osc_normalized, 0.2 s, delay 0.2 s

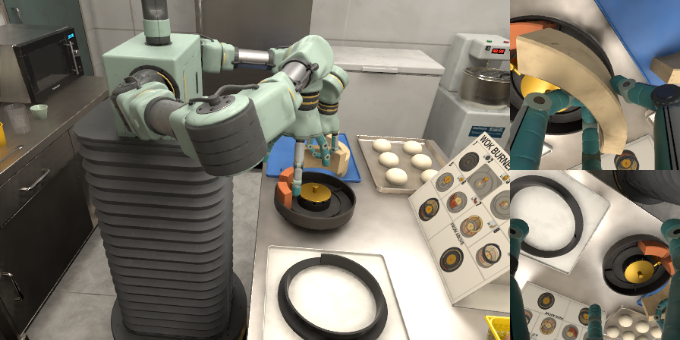R 389 -243 280, 0 0 -100, 0 100 0, 142, tips 0 -82 147, 71 41 147, -71 41 147. L 488 76 146, 0 5 -100, 14 99 5, 18, tips 0 26 146, 5 -11 141, -6 -11 141. Base. Camera 334 -914 688, -5 85 -53, 100 7 3

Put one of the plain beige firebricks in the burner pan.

[0.000, 0.000, 0.000, 0.000, 0.000, 0.000, -1.00, 0.000, 0.000, 0.000, 0.000, 0.000, 0.000, 0.000, 0.000, 0.000, 0.003, 0.017, -0.140, 0.000, 0.000, 0.000, 0.95, 0.000, 0.000, 0.000, 0.000, 0.000, 0.000, 0.000, 0.000, 0.000, 0.000, 0.000, 0.000]
